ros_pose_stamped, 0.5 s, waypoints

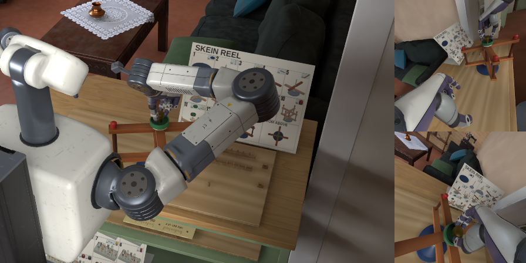R 491 -64 957, -1 2 -100, 99 -15 -1, 20, tips 14 28 124, 24 64 125, 5 63 125, -10 43 56, -22 42 51. L 457 253 930, -21 -27 -94, -79 62 0, 46, tips 15 -5 125, 15 -89 126, 6 -43 74, -10 -40 66, -21 -39 59. Base. Camera -631 -614 1928, 72 28 -64, 40 -92 6
right_pose: {position: {x: 0.4908, y: -0.0640, z: 0.9571}, orientation: {x: -0.760, y: -0.650, z: -0.001, w: 0.009}}
right_gripper: {position: 0.0202}
right_thumb: {thumb_x: 0.0135, thumb_y: 0.0283, thumb_z: 0.1239}
right_index: {index_x: 0.0242, index_y: 0.0637, index_z: 0.1254}
right_middle: {middle_x: 0.0054, middle_y: 0.0632, middle_z: 0.1251}
right_ring: {ring_x: -0.0102, ring_y: 0.0434, ring_z: 0.0556}
right_little: {little_x: -0.0219, little_y: 0.0422, little_z: 0.0507}
left_pose: {position: {x: 0.4567, y: 0.2525, z: 0.9304}, orientation: {x: 0.430, y: -0.886, z: 0.074, w: 0.157}}
left_gripper: {position: 0.0457}
left_thumb: {thumb_x: 0.0150, thumb_y: -0.0052, thumb_z: 0.1245}
left_index: {index_x: 0.0150, index_y: -0.0886, index_z: 0.1259}
left_middle: {middle_x: 0.0064, middle_y: -0.0433, middle_z: 0.0737}
left_ring: {ring_x: -0.0098, ring_y: -0.0404, ring_z: 0.0657}
left_little: {little_x: -0.0212, little_y: -0.0389, little_z: 0.0593}
base: {forward: 0.0000, left: 0.0000, turn_left: 0.000}

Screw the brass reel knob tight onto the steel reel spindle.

right_pose: {position: {x: 0.4909, y: -0.0638, z: 0.9578}, orientation: {x: -0.984, y: -0.176, z: -0.001, w: 0.004}}
right_gripper: {position: 0.0061}
right_thumb: {thumb_x: 0.0167, thumb_y: 0.0416, thumb_z: 0.1207}
right_index: {index_x: 0.0228, index_y: 0.0565, index_z: 0.1234}
right_middle: {middle_x: 0.0054, middle_y: 0.0562, middle_z: 0.1225}
right_ring: {ring_x: -0.0103, ring_y: 0.0437, ring_z: 0.0554}
right_little: {little_x: -0.0212, little_y: 0.0414, little_z: 0.0513}
left_pose: {position: {x: 0.4561, y: 0.2533, z: 0.9304}, orientation: {x: 0.430, y: -0.886, z: 0.075, w: 0.157}}
left_gripper: {position: 0.0462}
left_thumb: {thumb_x: 0.0150, thumb_y: -0.0055, thumb_z: 0.1246}
left_index: {index_x: 0.0149, index_y: -0.0885, index_z: 0.1259}
left_middle: {middle_x: 0.0064, middle_y: -0.0433, middle_z: 0.0738}
left_ring: {ring_x: -0.0099, ring_y: -0.0406, ring_z: 0.0654}
left_little: {little_x: -0.0209, little_y: -0.0390, little_z: 0.0593}
base: {forward: -0.0001, left: 0.0009, turn_left: 0.001}
